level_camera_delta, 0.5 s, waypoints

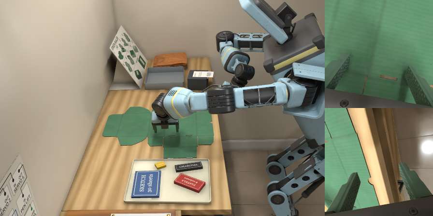R 242 915 1572, -44 90 3, 89 44 -5, 64. L -44 939 1437, 3 90 43, 100 -1 -5, 90. Base. Camera 970, -3 50 87, 100 7 0

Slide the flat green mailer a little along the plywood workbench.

R506505496500500503500 L500501500500500500500 B500500500
